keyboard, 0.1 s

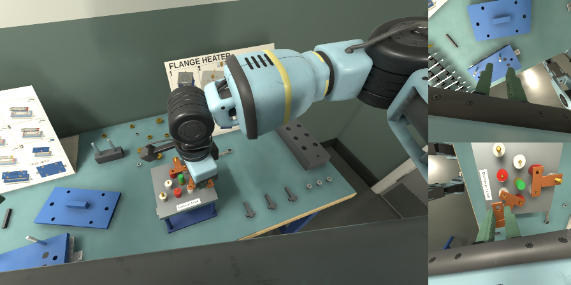R -37 426 236, 1 100 0, -43 1 90, 17. L -431 361 166, 0 100 0, 91 0 -42, 25. Base. Head -7 50. Camera 612, 0 77 64, 100 0 0

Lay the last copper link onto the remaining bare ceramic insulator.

R> a21 s4 q6 x17
